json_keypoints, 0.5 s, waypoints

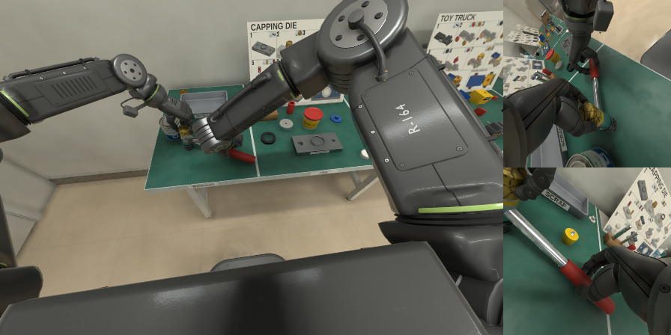R 497 18 35, 0 0 -100, 92 -40 0, 19, tips 13 22 104, 20 54 106, 5 54 105, -9 36 47, -18 35 43. L 549 155 94, 5 13 -99, 3 99 13, 17, tips 7 -18 104, 14 -57 105, 5 -38 53, -9 -36 47, -18 -35 43. Base. Camera 123 -8 491, 54 -7 -84, -13 -99 0
{"right": {"points": [496.6, 17.8, 155.4, 478.8, 25.8, 35.4, 515.0, 10.2, 35.5], "thumb": [12.6, 22.3, 104.0], "index": [19.8, 54.4, 105.8], "middle": [5.5, 54.1, 104.7], "ring": [-8.6, 35.8, 46.8], "little": [-18.1, 34.8, 42.7]}, "left": {"points": [543.3, 139.1, 212.6, 549.5, 172.8, 96.1, 548.4, 136.2, 91.4], "thumb": [6.7, -17.8, 104.0], "index": [13.6, -57.1, 105.3], "middle": [5.4, -37.7, 52.7], "ring": [-8.8, -36.2, 47.2], "little": [-18.3, -34.9, 43.2]}, "base": [0.0, 0.0, 0.000]}

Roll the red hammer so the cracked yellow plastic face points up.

{"right": {"points": [496.1, 17.9, 151.9, 484.8, 22.9, 31.9, 507.6, 13.1, 31.9], "thumb": [14.7, 38.9, 99.0], "index": [18.9, 43.8, 101.7], "middle": [5.0, 46.3, 101.7], "ring": [-8.7, 36.0, 46.5], "little": [-17.5, 34.0, 43.5]}, "left": {"points": [543.4, 139.7, 212.1, 549.6, 166.6, 94.7, 549.6, 143.6, 91.7], "thumb": [23.9, -58.2, 85.6], "index": [20.4, -20.8, 86.3], "middle": [5.4, -37.7, 52.9], "ring": [-8.1, -34.8, 47.5], "little": [-18.0, -34.8, 43.2]}, "base": [0.2, 0.1, 0.000]}
